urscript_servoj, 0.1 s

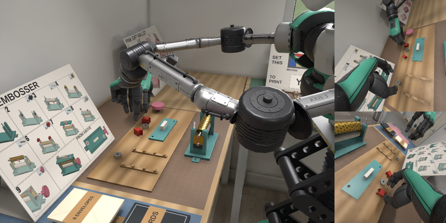R joints 92 34 -87 49 122 -71 -76, 646 -205 814, 0 0 -100, 14 99 0, 29, tips 15 25 124, 23 69 125, 7 69 125, -10 40 66, -22 39 59. L joints 90 29 -68 73 88 -68 -22, 639 58 915, 0 0 -100, -50 87 0, 40, tips 15 -19 124, 23 -74 125, 6 -74 125, -10 -40 66, -21 -39 60. Torso joints 180. Base. Camera 459 859 1295, 9 -90 -42, -99 -10 1
servoj([1.6112, 0.6008, -1.5112, 0.8476, 2.1235, -1.2463, -1.3300]) # right
rq_move(178) # right
set_thumb([0.015, 0.025, 0.124]) # right
set_index([0.023, 0.069, 0.125]) # right
set_middle([0.007, 0.069, 0.125]) # right
set_ring([-0.010, 0.040, 0.066]) # right
set_little([-0.022, 0.039, 0.059]) # right
servoj([1.5740, 0.5122, -1.1824, 1.2676, 1.5418, -1.1794, -0.3794]) # left
rq_move(148) # left
set_thumb([0.015, -0.019, 0.124]) # left
set_index([0.023, -0.074, 0.125]) # left
set_middle([0.006, -0.074, 0.125]) # left
set_ring([-0.010, -0.040, 0.066]) # left
set_little([-0.021, -0.039, 0.060]) # left
set_torso([0.180])
set_base([0.000, 0.000, 0.0000])

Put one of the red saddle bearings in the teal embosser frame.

servoj([1.6108, 0.5988, -1.5109, 0.8442, 2.1242, -1.2476, -1.3313]) # right
rq_move(177) # right
set_little([-0.021, 0.039, 0.059]) # right
servoj([1.5738, 0.5156, -1.1838, 1.2743, 1.5353, -1.1766, -0.3740]) # left
rq_move(149) # left
set_thumb([0.015, -0.020, 0.124]) # left
set_ring([-0.010, -0.040, 0.065]) # left
set_base([0.000, 0.000, -0.0001])
